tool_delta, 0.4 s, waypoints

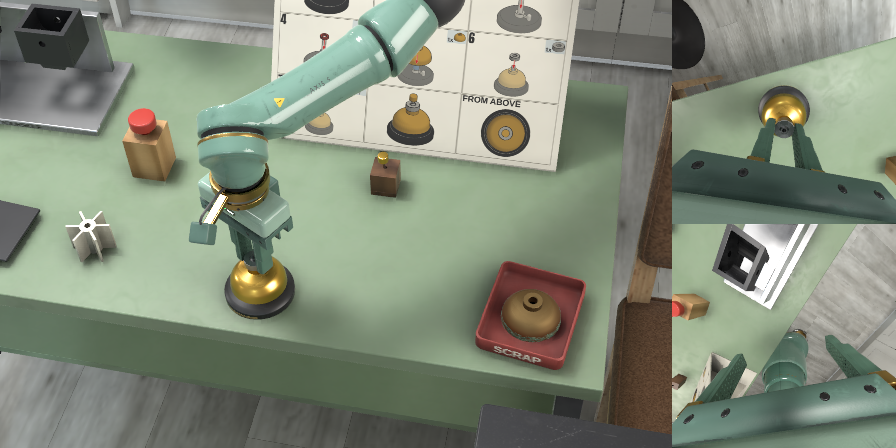R -382 860 1366, 0 100 0, -52 0 85, 110. L -164 1042 862, 0 100 0, -75 0 66, 25. Base. Camera 1114, -4 75 66, 100 6 0

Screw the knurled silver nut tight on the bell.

R501499500 L500500502500500557515 B500500500
